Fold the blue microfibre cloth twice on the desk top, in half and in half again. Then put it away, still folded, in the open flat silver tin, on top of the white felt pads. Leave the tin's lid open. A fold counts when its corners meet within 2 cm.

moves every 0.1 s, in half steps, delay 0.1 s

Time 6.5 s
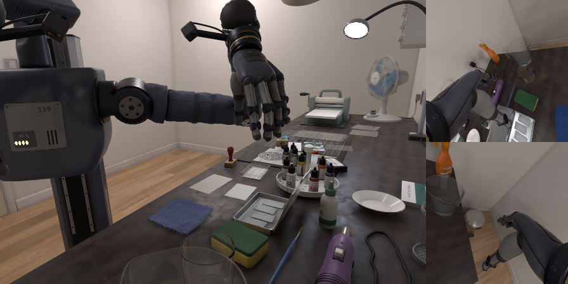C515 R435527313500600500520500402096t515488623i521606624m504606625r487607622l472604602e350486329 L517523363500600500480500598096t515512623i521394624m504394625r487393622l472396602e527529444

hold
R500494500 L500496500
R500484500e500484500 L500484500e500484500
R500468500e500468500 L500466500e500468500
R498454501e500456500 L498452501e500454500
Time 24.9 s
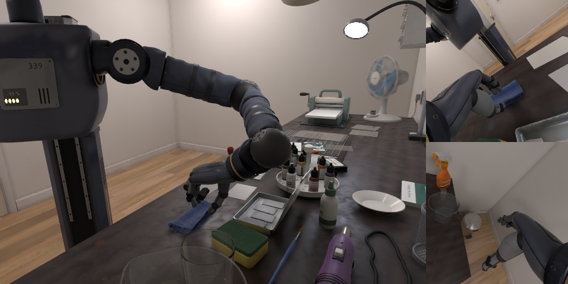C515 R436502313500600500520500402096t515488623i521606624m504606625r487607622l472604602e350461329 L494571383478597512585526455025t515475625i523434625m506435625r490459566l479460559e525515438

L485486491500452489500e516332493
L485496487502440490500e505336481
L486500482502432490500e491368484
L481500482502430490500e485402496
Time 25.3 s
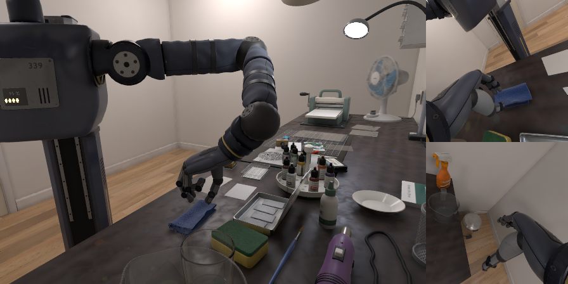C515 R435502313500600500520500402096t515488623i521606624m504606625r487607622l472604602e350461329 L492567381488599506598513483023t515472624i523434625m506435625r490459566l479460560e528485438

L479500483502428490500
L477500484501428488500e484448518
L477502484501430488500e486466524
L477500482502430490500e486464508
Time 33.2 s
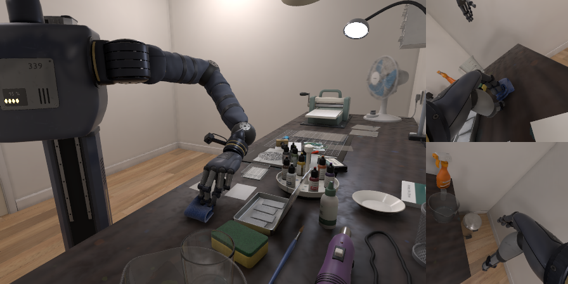C515 R435502313500600500520500402096t515488623i521606624m504606625r487607622l472604602e350461329 L498577396479591463544542579023t515471624i524434625m506434625r490459565l479461559e497501491

L510460522516500491500t500508501i500493500m500493501
L502444510528500483500t500508500
L494448496529514481500t500507500m500493500
L491470489517542484500
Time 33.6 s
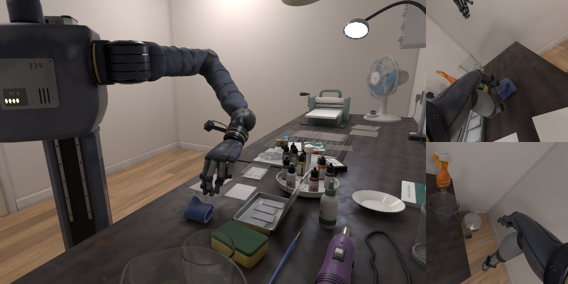C515 R435502314500600500520500402096t515488623i521606624m504606625r487607622l472604602e350461329 L500570399486596474547529583033t515477625i524429626m506429626r490460566l479461559e498488492

L492490486506562489500
L491496484502568490500
L486498484502570490500
L483498481504570489500
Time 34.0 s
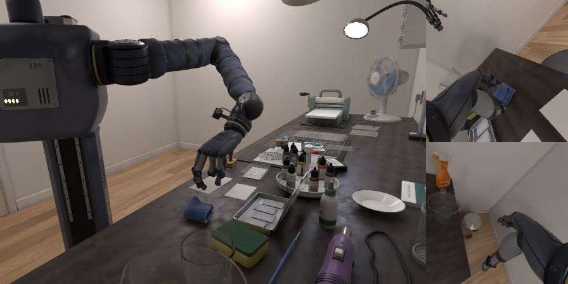C515 R436502313500600500520500402096t515488623i521606624m504606625r487607622l472604602e350461329 L498566397489599487578517560038t515479624i524427626m506426625r490460566l479461559e508483481

L482498479504568489500
L482498479504568489500
L483498481502568490500
L483498481502568490500
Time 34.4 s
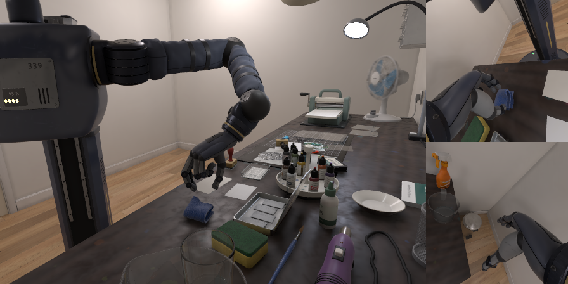C515 R435502313500600500520500402096t515488623i521606624m504606625r487607622l472604602e350461329 L494565393492600494599508513038t515479624i524427626m506426625r490460566l479461559e519486466

L483498481504568489500
L482498479504570489500
L484498483503556492500
L492498492502528495500
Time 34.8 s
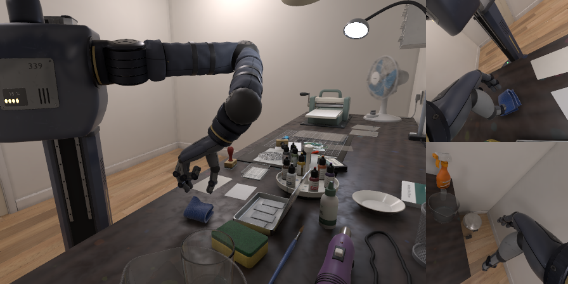C515 R435502313500600500520500402096t515488623i521606624m504606625r487607622l472604602e350461329 L491565389498600499593501462038t515479624i524427626m506426625r490460566l479461559e526491449

hold
L499500503
hold
L501512502500496500500t500499500i500501500m500501500
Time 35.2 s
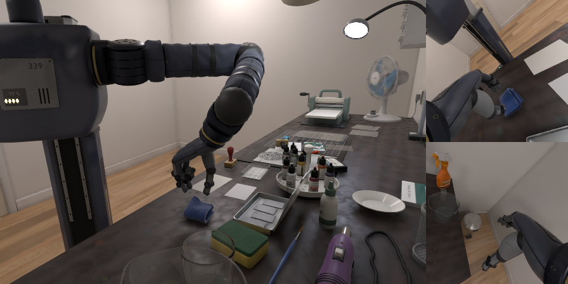C515 R435502314500600500520500402096t515488623i521606624m504606625r487607622l472604602e350461329 L490565389500600500587499451038t515479624i524427626m506426625r490460566l479461559e527492445

L504538505501486502500
L505554507501482502500
L504552505
L501540502
